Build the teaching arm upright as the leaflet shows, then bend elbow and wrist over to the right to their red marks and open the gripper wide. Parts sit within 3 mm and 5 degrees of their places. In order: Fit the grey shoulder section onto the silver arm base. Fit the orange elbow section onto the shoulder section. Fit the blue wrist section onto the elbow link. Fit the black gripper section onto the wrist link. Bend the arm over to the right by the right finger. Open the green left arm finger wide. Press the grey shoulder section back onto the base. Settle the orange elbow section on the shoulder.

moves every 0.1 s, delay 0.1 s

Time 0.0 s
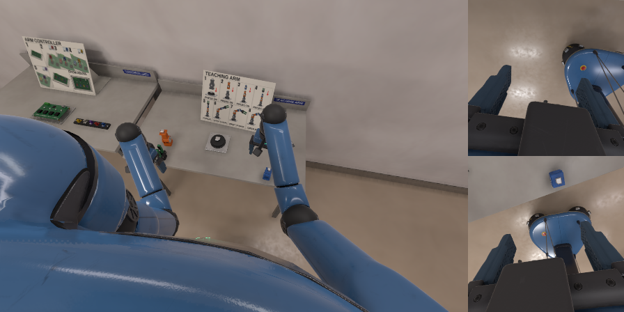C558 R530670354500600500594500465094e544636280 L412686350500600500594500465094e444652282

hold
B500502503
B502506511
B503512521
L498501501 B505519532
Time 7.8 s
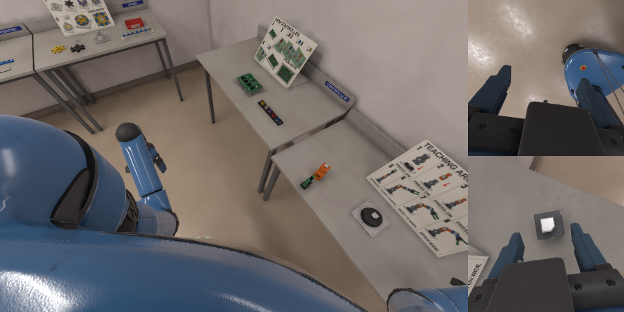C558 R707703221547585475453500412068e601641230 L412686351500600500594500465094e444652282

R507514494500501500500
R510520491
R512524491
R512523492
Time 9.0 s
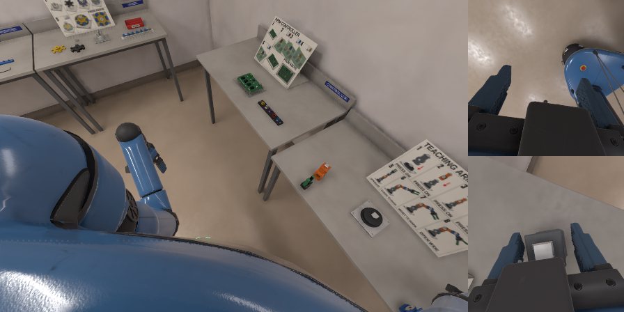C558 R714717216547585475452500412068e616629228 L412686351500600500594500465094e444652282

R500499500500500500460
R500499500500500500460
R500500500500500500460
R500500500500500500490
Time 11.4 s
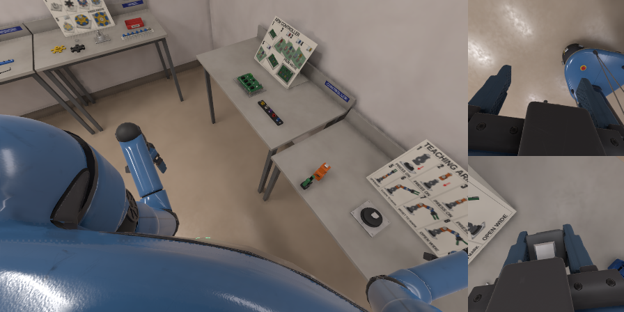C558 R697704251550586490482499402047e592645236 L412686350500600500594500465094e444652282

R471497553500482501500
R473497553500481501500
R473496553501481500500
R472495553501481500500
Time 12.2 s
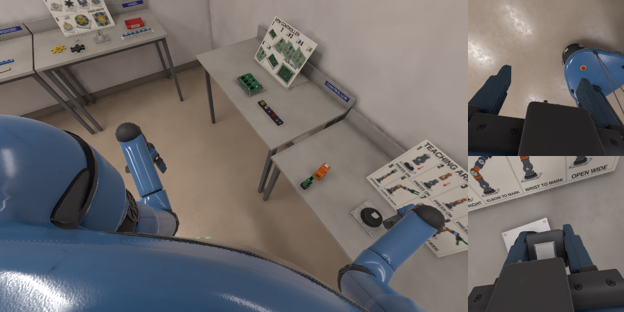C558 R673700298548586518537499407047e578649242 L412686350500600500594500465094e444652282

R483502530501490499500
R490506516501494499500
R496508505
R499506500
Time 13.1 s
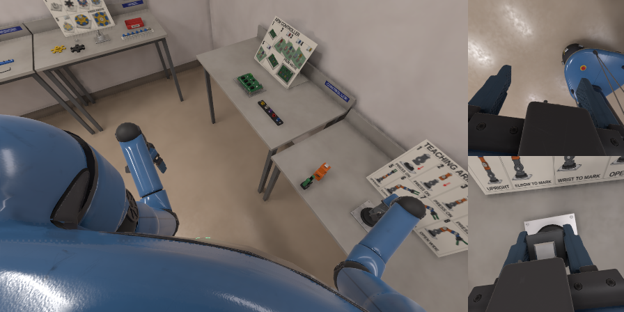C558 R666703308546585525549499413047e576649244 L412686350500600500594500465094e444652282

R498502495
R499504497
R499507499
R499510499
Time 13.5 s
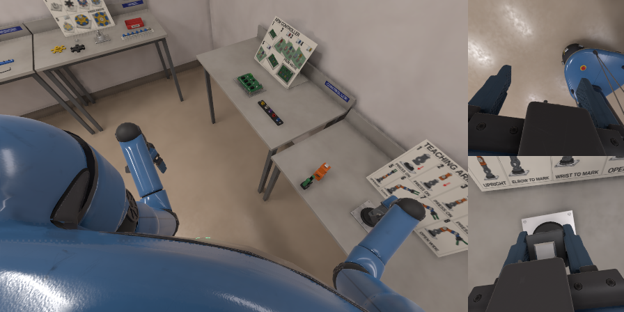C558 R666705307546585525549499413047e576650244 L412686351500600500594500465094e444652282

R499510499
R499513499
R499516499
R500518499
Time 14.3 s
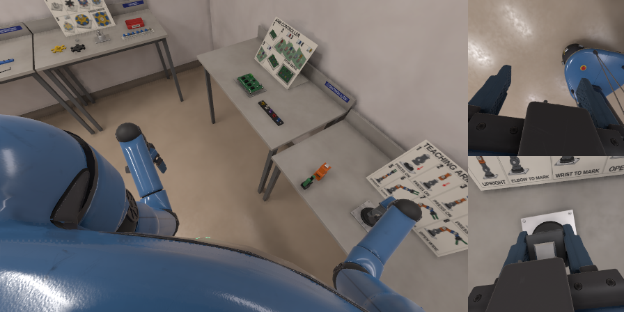C558 R667706308547585525549499413047e577650245 L413686351501600500594500465094e446652282

R501502499
R501494499
R502489499
R502487500
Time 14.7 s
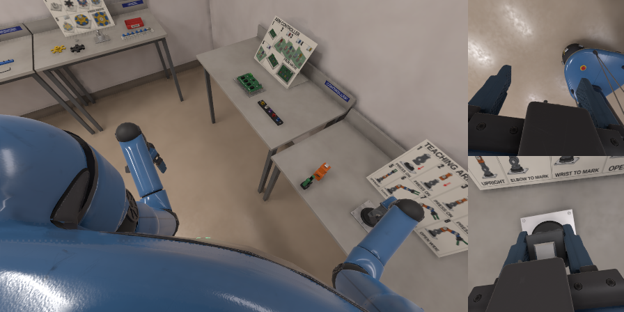C558 R665705306546585525549499413047e575650243 L412686350500600500594500465094e443652281

R500492500
hold
hold
R500500500
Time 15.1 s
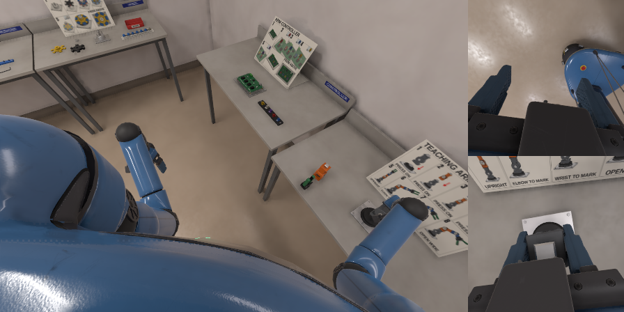C558 R666702307546585525549499413047e576650244 L412686351500600500594500465094e444652282

hold
R499504500500501500500
R497509500
R497511499
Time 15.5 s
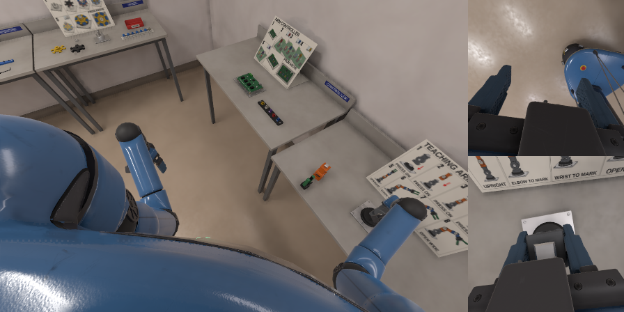C558 R666704307546585524548499412047e576650244 L412686351500600500594500465094e444652282

R498510499
R499510499
R499515499
R500518499
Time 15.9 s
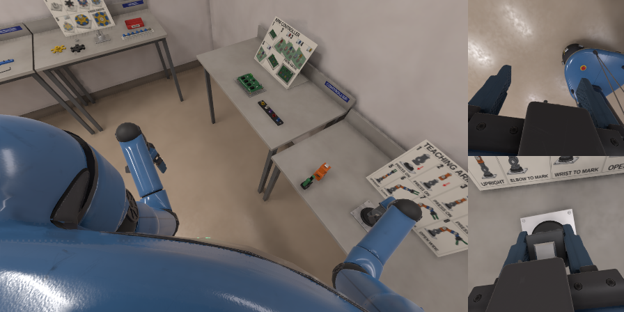C558 R666706307547585525548499412047e576650244 L412686351500600500594500465094e445652282

R501520499
R501521500
hold
hold
R501517500
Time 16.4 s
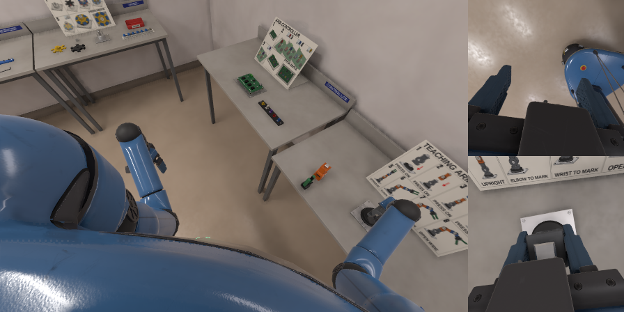C558 R667706308548584525548499412047e577650245 L413686351501600500594500465094e446652283

R500512500
R501504500
R502495500
R502490500
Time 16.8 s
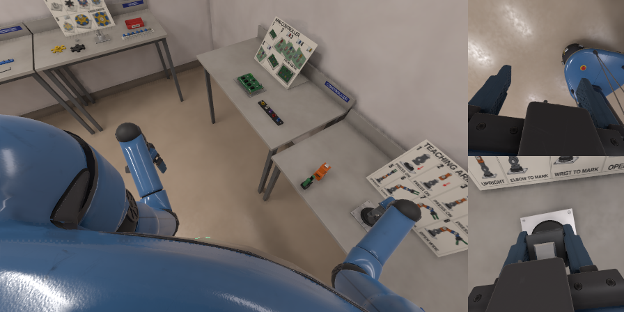C558 R665706307547585525548499412047e575650243 L412686351500600500594500465094e445652282

R501488500
R499492500
hold
hold
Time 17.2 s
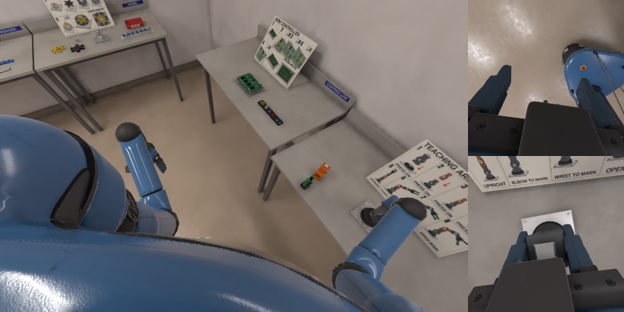C558 R665703307546585524548499412047e575650243 L412686351500600500594500465094e444652282

hold
hold
hold
R499503500
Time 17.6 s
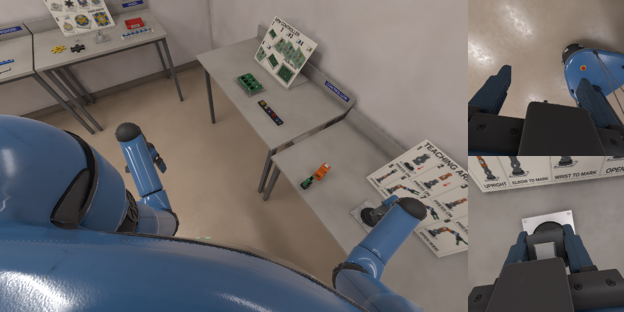C558 R665703307546585524548499412047e575650243 L412686350500600500594500465094e444652282

R499508500500500501500
R499510500
R499511500
R499512500
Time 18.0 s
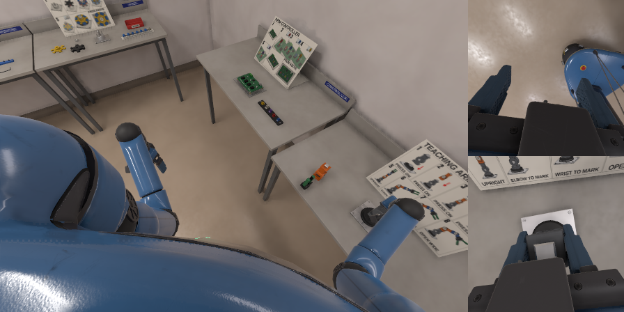C558 R665706307545586524548499412047e576650244 L412686351500600500594500465094e444652282

R498515500
R499519500
R499521499
R499522499
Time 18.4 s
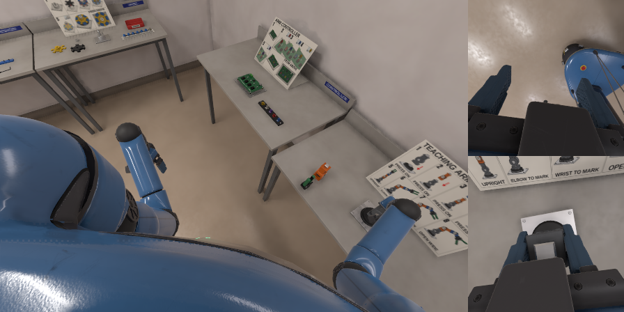C558 R667706308547585525548499412047e578650245 L413686351501600500594500465094e446652283

hold
R500522500
hold
R500521500
R500518500
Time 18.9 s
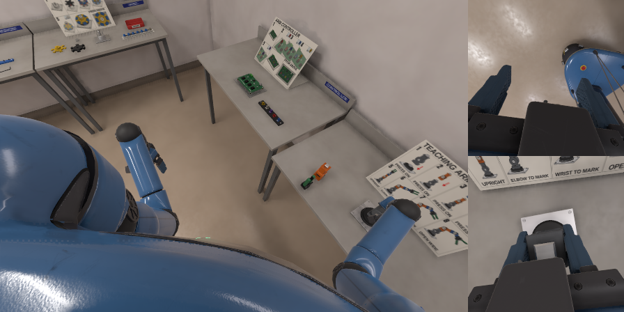C558 R667706308547584525548499412047e578650245 L413686351501600500594500465094e446652283

R500514501
R500506501
R500497501
R500492501
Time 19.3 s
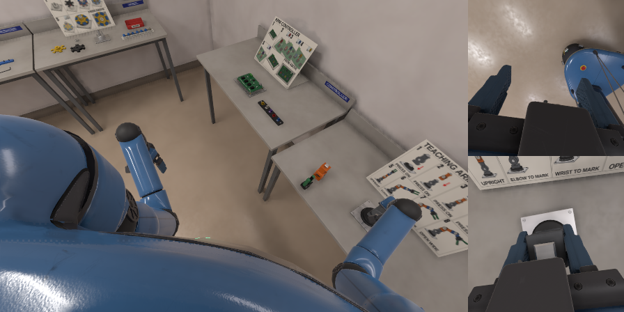C558 R665706307546585524548499412047e575650244 L412686351500600500594500465094e444652282

R500488500
hold
hold
hold
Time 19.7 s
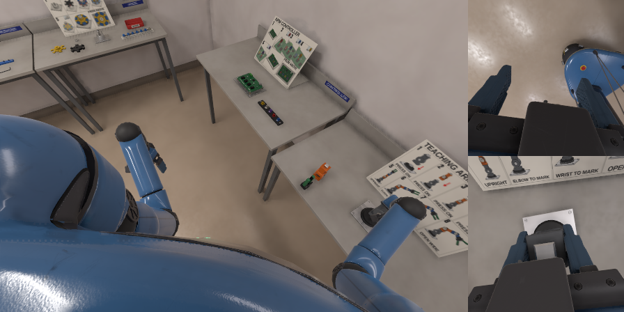C558 R665703307545586524548499412047e576650244 L412686351500600500594500465094e444652282

R500500500
hold
R501501500500499501500
R502502499
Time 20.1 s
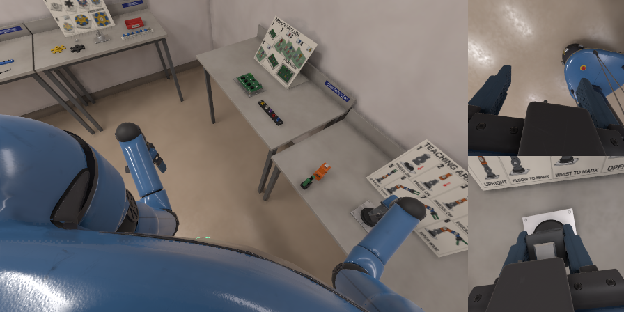C558 R664703307545586524548500412047e575650243 L412686350500600500594500465094e444652282

R502504499500499501500
R502506499
R501508500
R500510500
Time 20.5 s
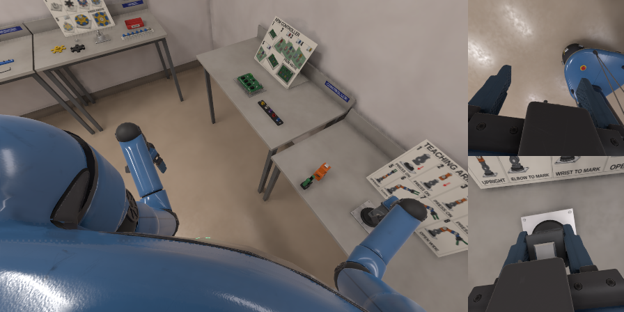C558 R666706307543587525549500413047e577649244 L412686351500600500594500465094e444652282

R500511500
R499513498
R499509498
R499507498
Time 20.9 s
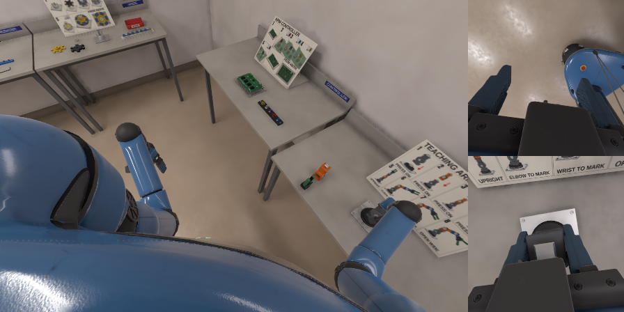C558 R666710307544586526549501413048e577649244 L412686350500600500594500465094e444652282

R499507497499500501500
R499507497
hold
hold
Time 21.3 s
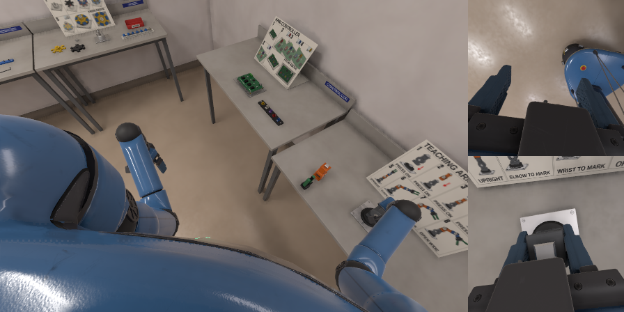C558 R667710308544586525549500413047e578649245 L412686351500600500594500465094e445652282

R499503499
R500500500
R500499500
hold
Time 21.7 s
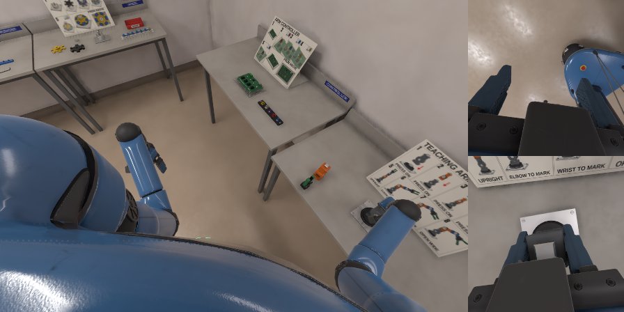C558 R666710308544586525549500413047e577649245 L412686350500600500594500465094e444652282

hold
R500499500499500501520
hold
hold
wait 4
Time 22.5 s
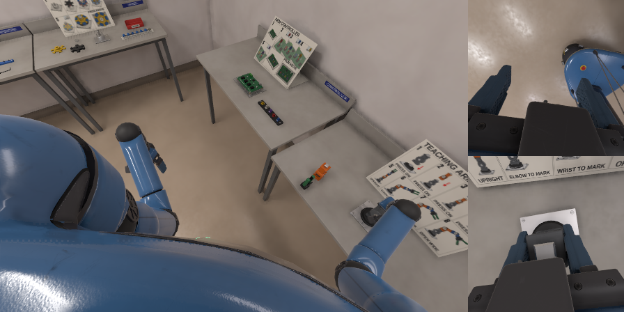C558 R666710308544586525549500413047e577649245 L412686351500600500594500465094e444652282

hold
R500500499
R498496498
R496490497
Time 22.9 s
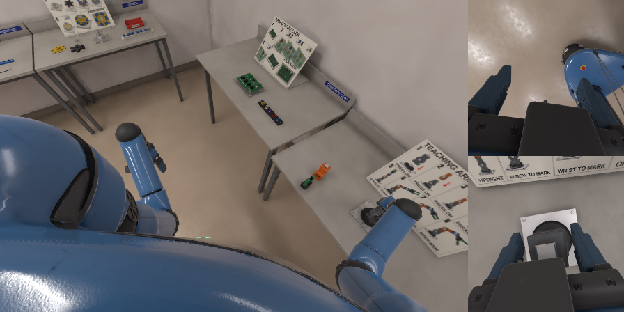C558 R666709308544587525550500413067e578649245 L412686350500600500594500465094e444652282

R494478494499501500500
R494466493
R491457498497502501500
R487453506495502502500
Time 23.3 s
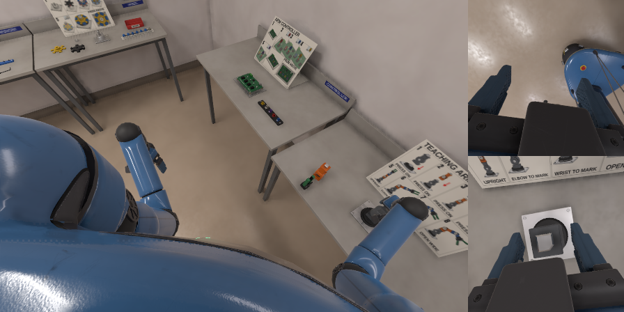C558 R664700306544587524549499413067e575650243 L412686350500600500594500465094e444652282

R478460518495501503500
R469473528495500505500
R461488535495498506500
R456501540496496506500
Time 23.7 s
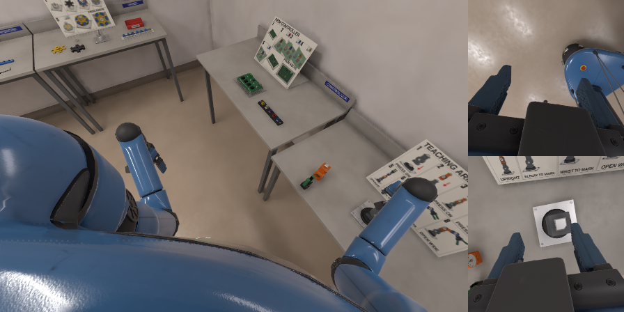C558 R655683313540590517547495412067e576649248 L412686351500600500594500465094e444652282

R455511541497495506500
R455517542498495505500
R457521541499495503500
R460523541500495502500
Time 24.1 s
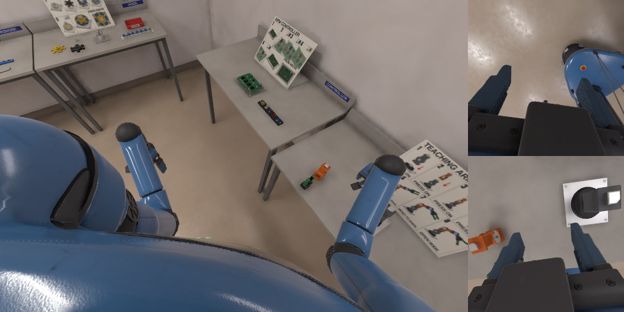C558 R635687330532594514554495416067e573647257 L412686351500600500594500465094e444652282

R462524541501495502500
R466523540503496501500
R471520537504497500500
R477515532504497499500
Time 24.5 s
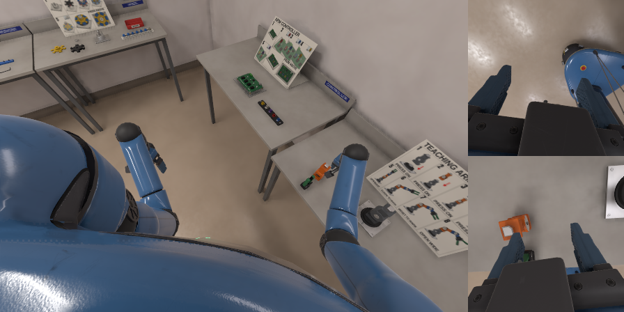C558 R619697348529594517559497419067e570644265 L412686350500600500594500465094e444652282

R484509523504498499500
R490505513503499500500
R496502506
hold
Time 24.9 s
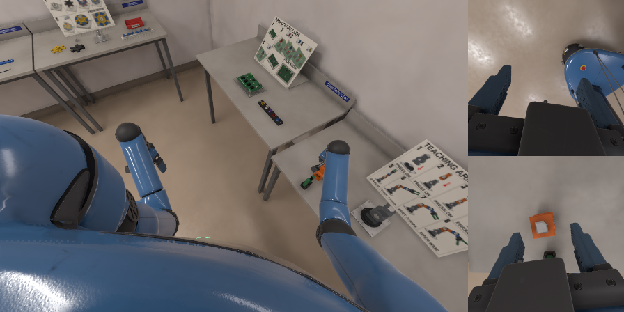C558 R612702359530593522561499421067e568641270 L412686350500600500594500465094e444652282

hold
hold
R501503500500500500494
R502508502
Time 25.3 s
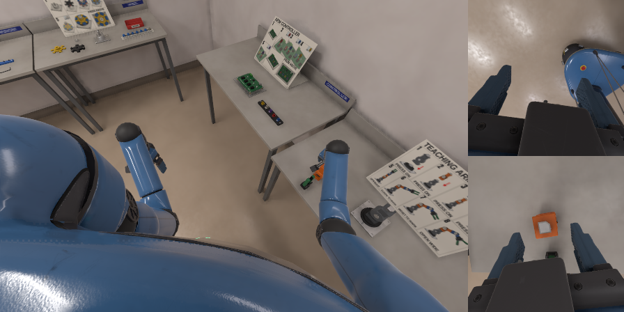C558 R611702359529593523561500421067e568641271 L412686351500600500594500465094e444652282

R504516504
R507521506501500499504
R508524507
R507524507
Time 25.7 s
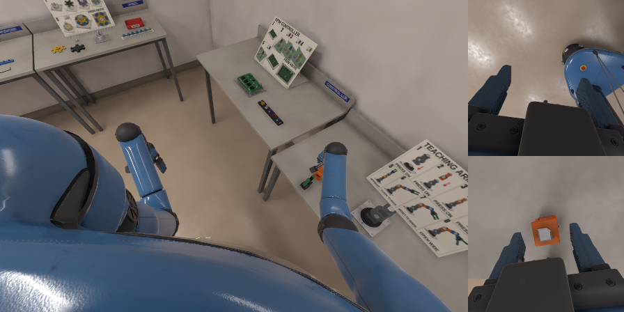C558 R613709361530593523561500421061e570639274 L412686351500600500594500465094e444652282

R505517505
R504509502
R502503500
R500501499
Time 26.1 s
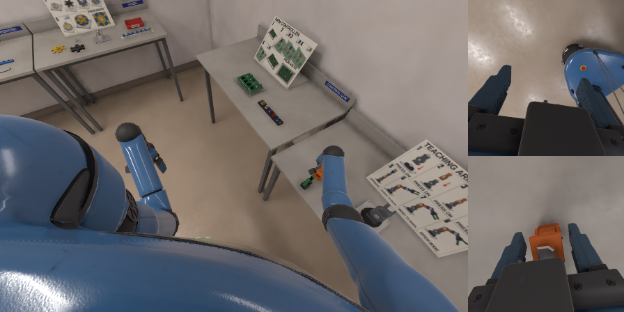C558 R616717363530592523561500421061e572635279 L412686350500600500594500465094e444652282

hold
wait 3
R500500500500500500460
R500499500500500500460
R500499500500500500460
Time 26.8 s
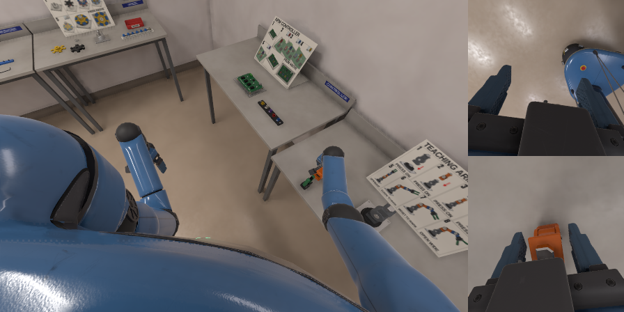C558 R616717363530592523561500421061e572635279 L412686350500600500594500465094e444652282

hold
R500500500500500500460
R500500500500500500490
R501497500500500500490
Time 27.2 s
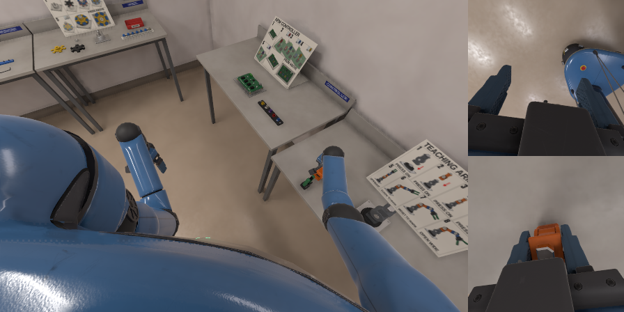C558 R616717363530592523561500421041e573635280 L412686351500600500594500465094e444652282

R501491499500500500490
R504483495
R508476489
R511477487
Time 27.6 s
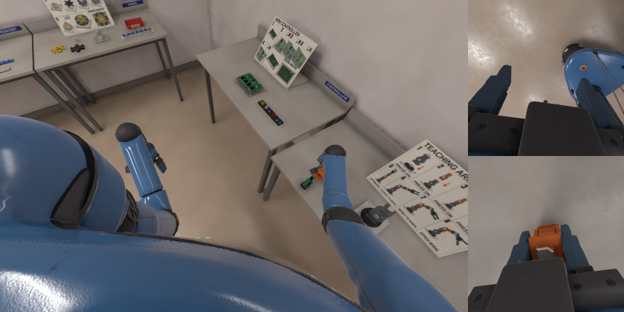C558 R616713362530593523561500421041e572636277 L412686350500600500594500465094e444652281

R510484488
R508492492
R503497497
hold
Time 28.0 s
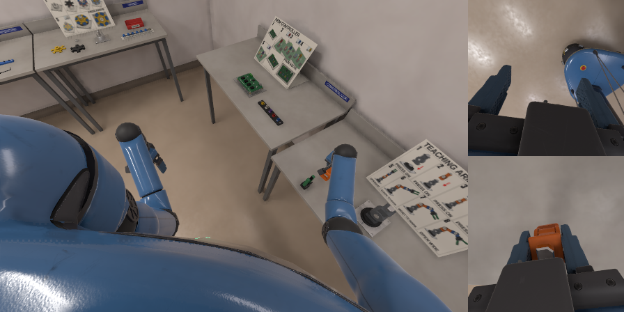C558 R620706358530593523561500421041e572640272 L412686351500600500594500465094e444652282

hold
hold
R503497496500503501500
R508494491500507501500
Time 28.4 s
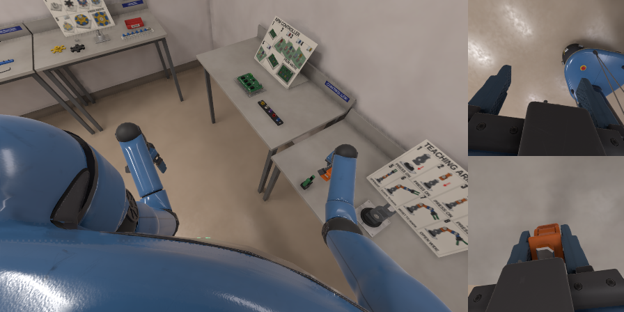C558 R621706357530593523561500421041e572640271 L412686350500600500594500465094e444652282

R514489485499513501500
R519484481499519501500
R524480474499525501500
R527477468499528500500
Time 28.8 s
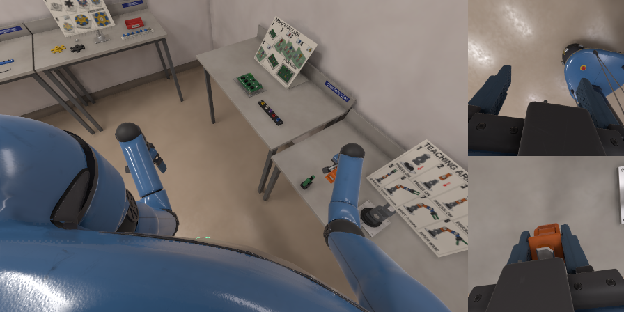C558 R626702352532593517545500411041e573641270 L412686350500600500594500465094e444652282

R527475467499529500500
R525473468499530500500
R524473469499530500500
R524474469499530500500
